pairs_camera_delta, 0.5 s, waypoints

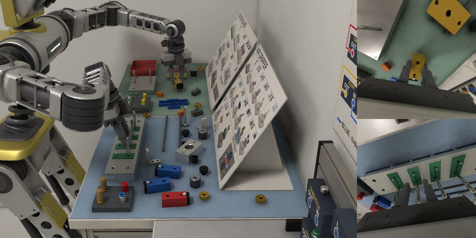R -156 55 1241, 32 85 43, 5 -46 89, 34. L -6 -154 1675, 3 89 46, 95 -17 27, 27. Base. Camera 676, -3 -89 -46

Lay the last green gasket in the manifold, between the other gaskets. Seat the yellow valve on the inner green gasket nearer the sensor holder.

R: position x=+11 y=-47 z=-50 rotation rx=+0.0 ry=-3.4 rz=+1.1 grip=+7 | L: position x=-5 y=-75 z=-49 rotation rx=-0.1 ry=+2.3 rz=+1.0 grip=-13 | base forward=+0 left=+0 turn_left=+0.0
